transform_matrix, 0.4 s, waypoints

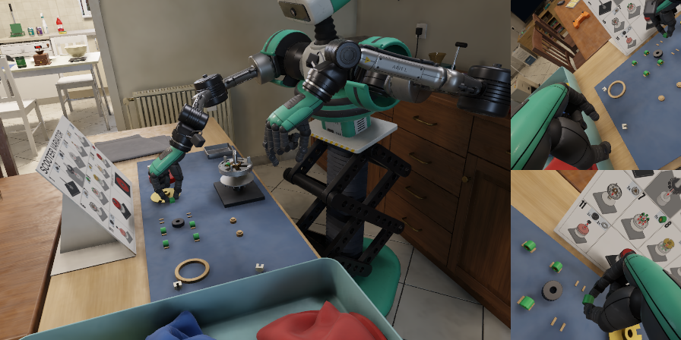R 636 9 77, -5 1 -100, 98 -18 -5, 2, tips 15 34 124, 16 58 125, 7 44 69, -10 40 61, -21 40 55. L 490 343 258, 0 0 -100, -94 34 0, 20, tips 15 -22 124, 15 -71 125, 6 -43 74, -10 -40 66, -21 -39 60. Base. Camera 913 922 572, -47 -78 -43, -84 54 -6
right matrix: 0.184 0.982 -0.049 0.636 0.983 -0.183 0.012 0.009 0.003 -0.050 -0.999 0.077; gripper: 0.002; thumb: 0.015 0.034 0.124; index: 0.016 0.058 0.125; middle: 0.007 0.044 0.069; ring: -0.010 0.040 0.061; little: -0.021 0.040 0.055
left matrix: -0.343 -0.939 -0.001 0.490 -0.939 0.343 -0.004 0.343 0.004 0.000 -1.000 0.258; gripper: 0.020; thumb: 0.015 -0.022 0.124; index: 0.015 -0.071 0.125; middle: 0.006 -0.043 0.074; ring: -0.010 -0.040 0.066; little: -0.021 -0.039 0.060
base: 0.000 0.000 0.000

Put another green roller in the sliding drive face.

right matrix: -0.236 0.970 -0.052 0.534 0.972 0.236 -0.009 0.014 0.004 -0.053 -0.999 0.136; gripper: 0.000; thumb: 0.016 0.043 0.121; index: 0.017 0.048 0.122; middle: 0.007 0.044 0.064; ring: -0.010 0.042 0.057; little: -0.021 0.041 0.052
left matrix: -0.343 -0.939 -0.001 0.489 -0.939 0.343 -0.003 0.343 0.003 -0.001 -1.000 0.259; middle: 0.006 -0.043 0.075; ring: -0.010 -0.041 0.066
